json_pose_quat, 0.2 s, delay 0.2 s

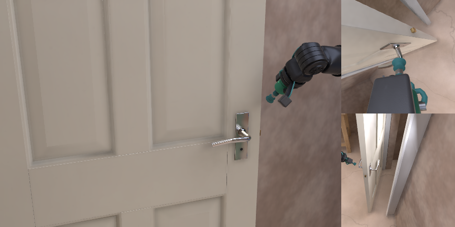R 628 -223 1130, -1 -68 -74, -79 46 -41, 40. Camera 1677 679 1586, -57 -74 -34, -79 62 -2
{"arm": {"position": [0.628, -0.223, 1.130], "rotation": [0.163, 0.405, -0.839, 0.323], "gripper": 0.040}}

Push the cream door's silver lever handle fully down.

{"arm": {"position": [0.707, -0.231, 1.095], "rotation": [0.284, 0.598, -0.683, 0.309]}}
